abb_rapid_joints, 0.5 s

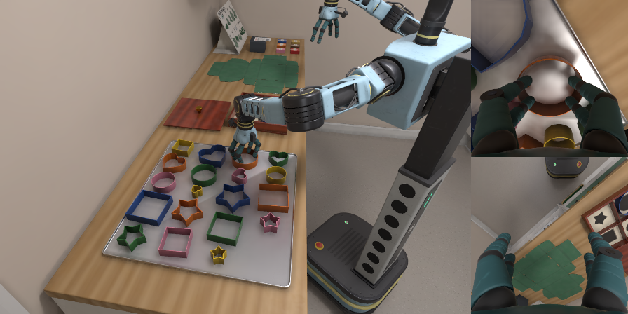R joints 96 30 -68 73 -93 115 134, 540 -180 1161, 0 0 -100, 0 100 0, 112, tips 19 -66 131, 19 66 131, -19 66 131, -19 -66 131. L joints 31 94 -54 109 -94 67 -73, 364 457 884, 0 0 -100, 0 -100 0, 52, tips 19 35 131, 19 -33 131, -19 -32 131, -19 34 131. Torso joints 730. Base. Camera -300 1040 1589, 61 -49 -63, -63 -77 0
T_ROB_R: MoveAbsJ [95.7,29.8,-67.8,73.0,-92.7,115.3,133.6], vmax, fine, tool0;
T_ROB_R: g_MoveTo 111.7;
T_ROB_R: Set_thumb [18.6,-65.9,131.2];
T_ROB_R: Set_index [18.6,65.7,131.2];
T_ROB_R: Set_middle [-18.6,65.7,131.2];
T_ROB_R: Set_ring [-18.6,-65.7,131.2];
T_ROB_L: MoveAbsJ [31.1,94.1,-53.8,109.0,-94.3,67.3,-72.9], vmax, fine, tool0;
T_ROB_L: g_MoveTo 51.9;
T_ROB_L: Set_thumb [18.5,34.8,131.0];
T_ROB_L: Set_index [18.6,-33.3,130.8];
T_ROB_L: Set_middle [-18.6,-32.1,130.9];
T_ROB_L: Set_ring [-18.6,34.1,131.1];
Set_torso [729.8];
Set_base [0.0,0.0,0.0];

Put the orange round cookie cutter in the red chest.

T_ROB_R: MoveAbsJ [95.8,29.5,-67.9,72.6,-92.8,115.3,133.5], vmax, fine, tool0;
T_ROB_L: MoveAbsJ [31.0,93.7,-53.9,108.4,-94.3,67.2,-73.2], vmax, fine, tool0;
T_ROB_L: g_MoveTo 109.8;
T_ROB_L: Set_thumb [19.5,59.5,128.1];
T_ROB_L: Set_index [18.6,-66.8,126.8];
T_ROB_L: Set_middle [-18.6,-74.0,122.8];
T_ROB_L: Set_ring [-18.6,64.5,126.9];
Set_base [0.1,-0.2,0.0];
